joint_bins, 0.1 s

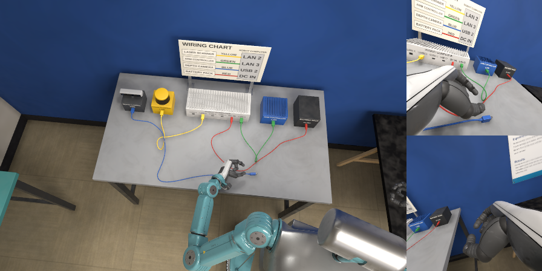R joints -11 66 10 119 97 -31 35, 449 -276 181, 15 85 -50, 99 -15 4, 8, tips 18 30 106, 18 64 108, 7 43 74. L joints -40 30 37 125 94 -40 15, 338 353 98, 38 -78 -50, -90 -43 -3, 12, tips 15 -28 124, 15 -66 126, 6 -43 74. Torso joints 339. Base. Camera -112 390 1434, 37 14 -92, 36 -93 1

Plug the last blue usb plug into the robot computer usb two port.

128 128 128 128 128 128 128 23 128 128 128 128 128 128 128 128 128 131 125 123 122 130 128 119 32 128 128 128 128 128 128 128 128 128 128 128 128 128
